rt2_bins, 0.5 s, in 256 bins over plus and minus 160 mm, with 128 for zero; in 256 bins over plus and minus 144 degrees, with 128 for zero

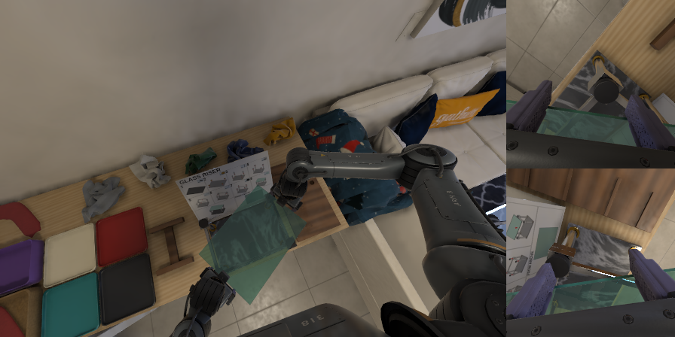R 346 -187 262, 0 0 -100, -84 -55 0, 94. L 141 125 261, 0 0 -100, 84 55 0, 94. Base. Head -17 68. Camera 215 -17 1026, 37 -11 -92, -30 -96 0

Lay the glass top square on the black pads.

0 128 128 128 128 128 128 1 128 128 128 128 128 128 0 119 125 125 128 128
